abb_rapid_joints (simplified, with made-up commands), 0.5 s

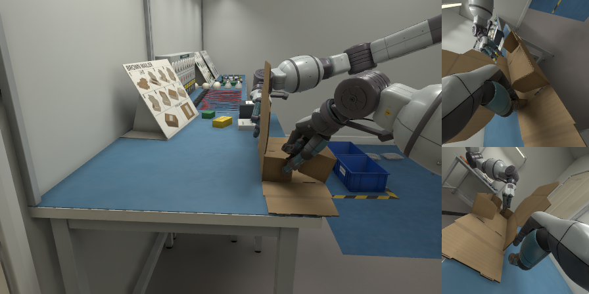R joints 83 46 -68 72 136 -54 -95, 814 -186 45, 21 45 -87, 2 89 47, 10, tips 22 36 153, 23 79 154, 9 54 93. L joints 58 39 -37 106 57 -59 -55, 752 129 44, 53 5 -84, -12 99 -1, 0, tips 20 -50 152, 25 -66 154, 9 -56 78. Torso joints 450. Base. Camera 870 829 332, 6 -94 -32, -100 -7 0
T_ROB_R: MoveAbsJ [83.2,46.0,-68.0,72.2,136.2,-54.4,-95.2], v10, fine, tool0;
T_ROB_R: g_MoveTo 10.5;
T_ROB_R: Set_thumb [21.6,35.6,152.5];
T_ROB_R: Set_index [23.3,78.9,154.4];
T_ROB_R: Set_middle [8.7,54.1,92.5];
T_ROB_L: MoveAbsJ [57.5,38.5,-36.6,106.3,57.1,-59.0,-54.6], v10, fine, tool0;
T_ROB_L: g_MoveTo 0.0;
T_ROB_L: Set_thumb [20.1,-49.9,152.3];
T_ROB_L: Set_index [24.9,-66.3,154.4];
T_ROB_L: Set_middle [8.7,-55.8,78.3];
Set_torso [450.4];
Set_base [0.0,0.0,0.0];

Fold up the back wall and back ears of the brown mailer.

T_ROB_R: MoveAbsJ [90.1,51.3,-80.0,92.4,115.4,-39.4,-74.6], v200, fine, tool0;
T_ROB_R: g_MoveTo 13.8;
T_ROB_R: Set_thumb [21.5,34.4,153.5];
T_ROB_R: Set_index [22.4,82.9,155.3];
T_ROB_R: Set_middle [8.7,54.2,93.2];
T_ROB_L: MoveAbsJ [57.6,38.2,-37.1,105.0,57.3,-58.8,-55.4], v20, fine, tool0;
T_ROB_L: g_MoveTo 0.1;
T_ROB_L: Set_thumb [24.6,-75.9,141.4];
T_ROB_L: Set_index [29.7,-41.7,143.2];
T_ROB_L: Set_middle [8.7,-55.8,78.1];
Set_base [0.1,-0.1,0.0];
